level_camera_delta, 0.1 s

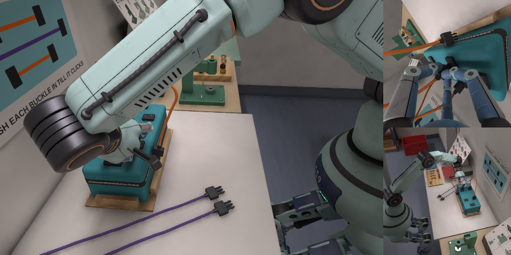R -135 347 413, 7 66 74, -87 40 -27, 14, tips 0 -19 146, -3 -2 135, -19 12 147. Base. Camera 499, 0 61 80, 100 0 0

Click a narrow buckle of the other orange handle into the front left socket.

R500505499491500501486t501520490i500500500m521475483 B500500500
